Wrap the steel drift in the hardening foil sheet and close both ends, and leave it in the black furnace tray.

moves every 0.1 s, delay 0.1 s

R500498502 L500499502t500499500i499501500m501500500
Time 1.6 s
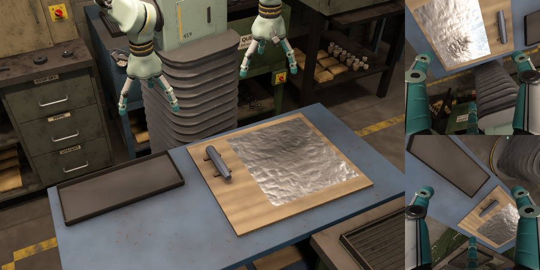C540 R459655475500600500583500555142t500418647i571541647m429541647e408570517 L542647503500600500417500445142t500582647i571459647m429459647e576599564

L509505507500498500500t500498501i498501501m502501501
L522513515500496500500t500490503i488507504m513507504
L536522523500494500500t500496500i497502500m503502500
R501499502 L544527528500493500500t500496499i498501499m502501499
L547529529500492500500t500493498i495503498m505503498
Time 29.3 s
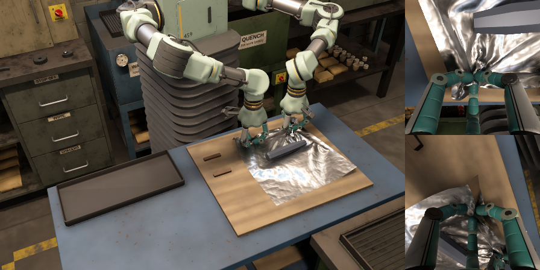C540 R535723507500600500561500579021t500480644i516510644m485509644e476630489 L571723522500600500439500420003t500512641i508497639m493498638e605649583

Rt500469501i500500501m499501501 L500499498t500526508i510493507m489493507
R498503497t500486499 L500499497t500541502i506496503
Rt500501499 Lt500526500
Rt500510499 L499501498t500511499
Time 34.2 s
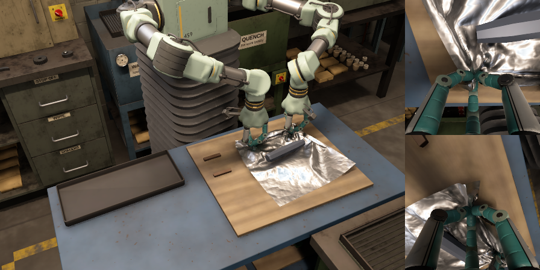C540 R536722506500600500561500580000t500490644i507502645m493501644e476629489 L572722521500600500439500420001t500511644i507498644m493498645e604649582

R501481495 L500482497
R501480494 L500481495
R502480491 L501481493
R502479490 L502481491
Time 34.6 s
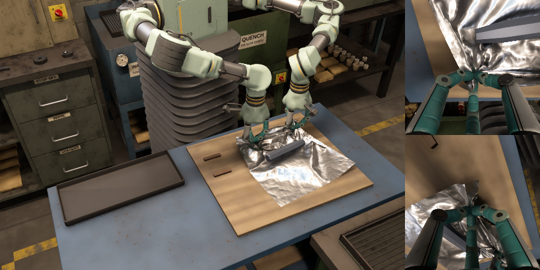C540 R536717504500600500561500580000t500490644i507502645m493501644e475626489 L573717520500600500439500420001t500511644i507498644m493498645e604645582

R503480488 L503481490
R504481487 L503482489
R505482485 L503484488
R505483484 L503486487
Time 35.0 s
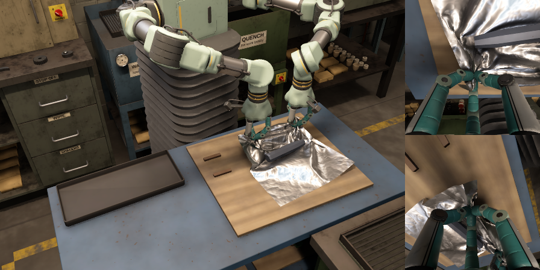C540 R537711501500600500561500579000t500490644i507502645m493501644e474623489 L574712517500600500439500420001t500511644i507498644m493498645e604642580

R506485483 L503487486
R505486482 L504487485
R505487481 L504488485
R505488482 L504489485
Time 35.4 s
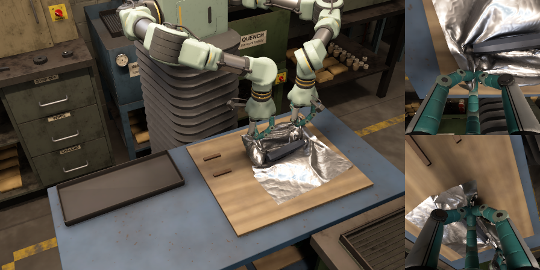C540 R539707495500600500561500579000t500490644i507502645m493501644e474621489 L575708512500600500439500420001t500511644i507498644m493498645e602639577

R503491487 L503492489
hold
R500497497
hold
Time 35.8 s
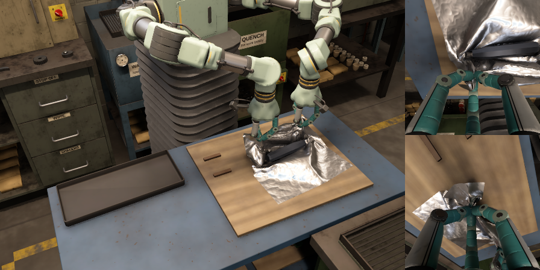C540 R541704490500600500561500579000t500490644i507502645m493501644e474620489 L576706508500600500439500420001t500511644i507498644m493498645e600638575

hold
hold
hold
R501499495 L502499495
R504500489 L506499489
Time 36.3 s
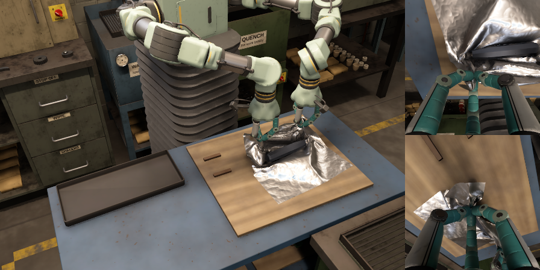C540 R541704490500600500561500579000t500490644i507502645m493501644e474620489 L576706508500600500439500420001t500511644i507498644m493498645e600638574

R506501483 L508500484
R506502481 L509501483
R506502480 L509502483
R506503481 L509503484
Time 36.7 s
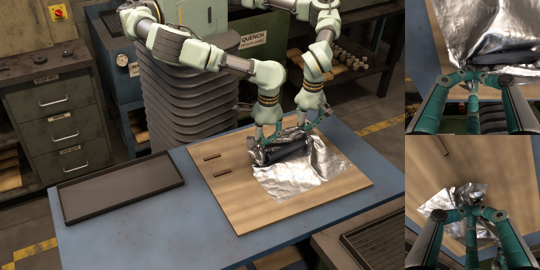C540 R543705485500600500561500579000t500490644i507502645m493501644e476622490 L579706503499600500439500420001t500511644i507498644m493498645e597638571

R506505482 L509504484
R506507482 L508506484
R506510482 L508509484
R506514482 L507512484
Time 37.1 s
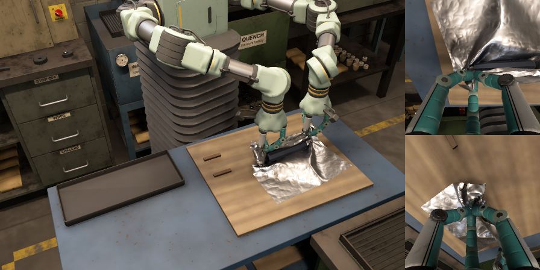C540 R545707479500600500561500579000t500490644i507502645m493501644e478624490 L582708498499600500439500421001t500511644i507498644m493498645e594639568

R505516484 L507514485
R504517487 L506515487
R503518490 L505515489
R502517492 L504514492
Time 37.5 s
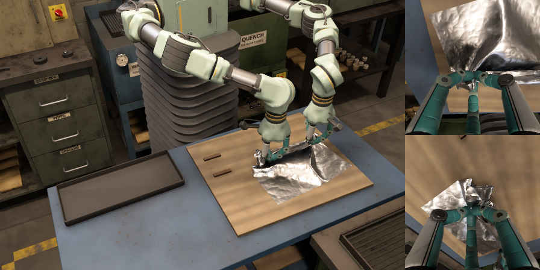C540 R547712474500600501561500579000t500490644i507502645m493501644e482630492 L584713493499600500439500421001t500511644i507498644m493498645e589643563

R502517494 L504514493
R502516495 L503514494
R501517496 L502515496
R500517497 L501515497
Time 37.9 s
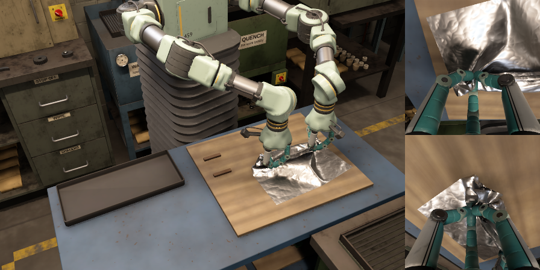C540 R548717472500600500561500579000t500490644i507502645m493501644e484634492 L585717491499600500439500420001t500511644i507498644m493498645e586645561

R500512498 L501511499
R499507500 L500506500
hold
hold
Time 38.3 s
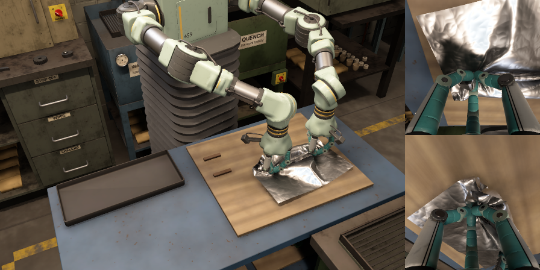C540 R548721471500600500561500579000t500490644i507502645m493501644e485638493 L586721490499600500439500420001t500511644i507498644m493498645e584648560

hold
hold
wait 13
Rt500518489i473487478m526487479 L500499501t500481488i473513478m527514477
R499500501t500517490i474488480m525488481 L500499499t500482489i474513480m526513479
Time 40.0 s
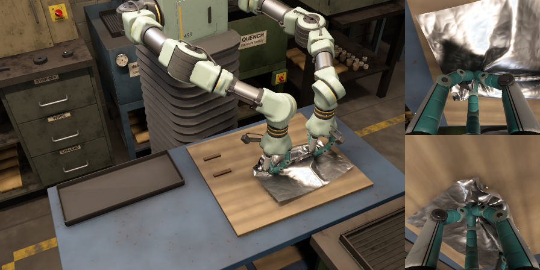C540 R548721471500600500561500579000t500490644i507502645m493501644e485638493 L586721490500600500439500420001t500511644i507498644m493498645e584648560

R499500500t500512493i480491486m519492487 L501498499t500486493i481509487m520509486
R499500499t500501499i496500497m504500497 L501498498t500498499i496500497m504500497
R500498499t500490503i510508502m490508502 L501497499t500509502i509492502m490492501
R500497498t500492503i508507502m491508502 L501497499t500507503m492493502
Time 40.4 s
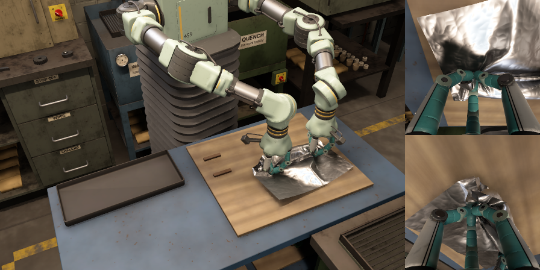C540 R548722471500600500561500579001t500490644i508502645m493502644e485638493 L586721489499600500439500420002t500511644i508498644m492498645e583648559

R501496499t500485502i516511502m484511502 L501496499t500516503i516489503m483488503
R501494499t500496501i507505501m494504501 L500494500t500506501i507496501m490493502
R500489500t500491500i511507500m491505500 L501490501t500512500i510495500m484490500
R499482501t500496500i507504500m496502500 L502484503t500503500i503499500m491494500
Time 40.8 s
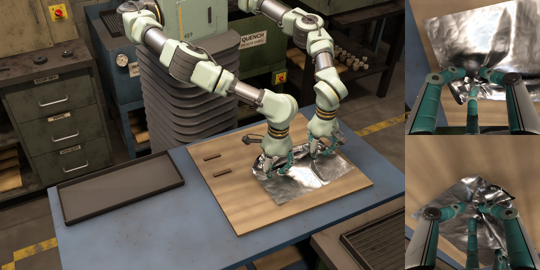C540 R549721470500600500561500579030t500477647i520511646m480512646e486638494 L587720488500600500439500420031t500524647i520488647m480488647e582648558

R498475503t500489500i510506500m490506500 L503477506t500510499i509495500m489494499
R497470505t500496500i502501500m496502500 L503472508t500504500i504497500m499500500
R496469508t500490500i507504500m491505500 L503470509t500509500i509495500m496498500
R496469510t500496500i503501500m496502500 L503471509t500505500i505497500m499500500
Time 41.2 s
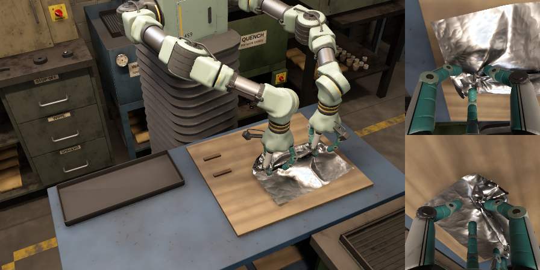C540 R549715470500600500561500580048t500468647i528516646m473516646e485634493 L588715489500600500439500420051t500533646i527484646m469481646e584644559

R497470512t500491500i508505500m491505500 L502470509t500505500i505497500m497499500
R498470514t500497500i503502500m497502500 L500471509t500503500i503498500m498499500
R499471517t500493500i507504500m493504500 L500470509m498499500
R499472518 L500472510e505488504
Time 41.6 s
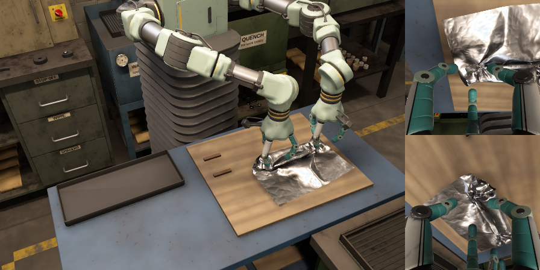C540 R548705474500600500561500579064t500460647i534520647m465520646e482626492 L589705491500600500439500421062t500539647i534480647m466481646e589637563

R499479515i504502500e501485503 L500478508
hold
hold
hold
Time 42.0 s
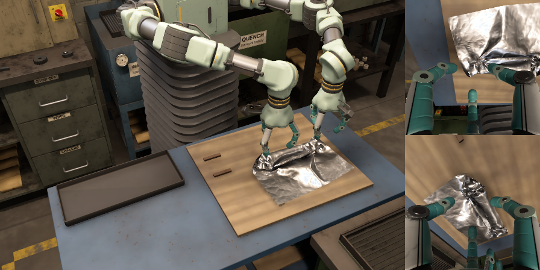C540 R548700477500600500561500579073t500456647i539522646m461522646e482621493 L589699493500600500439500420063t500540647i534480647m466480646e590634564

hold
hold
hold
hold
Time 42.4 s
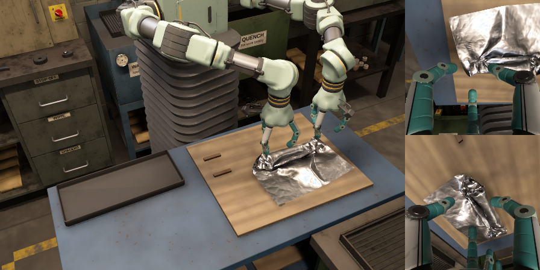C540 R548700478500600500561500580073t500456647i539522646m461523646e482621493 L589699493500600500439500420063t500540647i534480647m466480646e590634564

hold
R499498502 L498498502
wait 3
R503499502t500497500i502501500m498501500 L504498506500493500500t500502500i501499500m499499500
R508500504t500496500i504502500m497502500 L508499511500487500500t500503500i502499500m498499500
R512502505t500495500i504503500m496502500 L512498516500481500500t500502500i502499500
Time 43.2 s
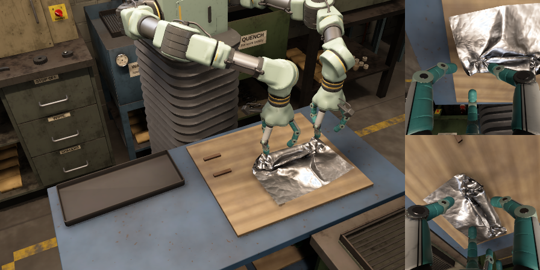C540 R549699478500600500561500579076t500454647i540523646m460523646e482621493 L589699494500600500441500419064t500541647i535480647m465480646e590634564

R514503507i503502500m497502500 L514498518500479500500t500502500i503499500m498499500
R515504507t500496500i504502500m496502500 L515498519500478500500i502499500m498499500
R515505507t500496500 L515498519500478500500t500502500i502499500m498499500
R515506507t500495500i504502500m496502500 L515499519500478500500m498499500
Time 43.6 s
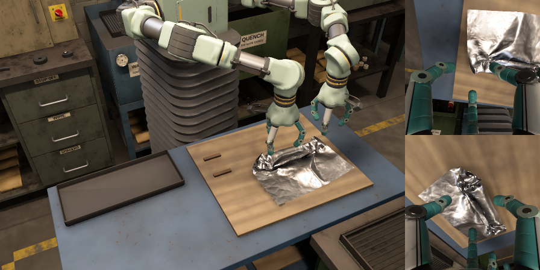C540 R553701479500600500561500579086t500449647i544525647m456525646e486622495 L594699499500600500460500408069t500543647i537479646m463479646e595634569

R515507506i503502500m497502500 L515499519500478500500t500503500i502499500m498499500
R516509507t500496500i504503500m496503500 L515500519500478500500t500502500i502499500m498499500
R516511506t500497500i504502500m496502500 L515500519500478500500t500502500i503499500m498499500e511508513
R517514507t500496500i504502500m496502500 L514499519500478500500i502499500
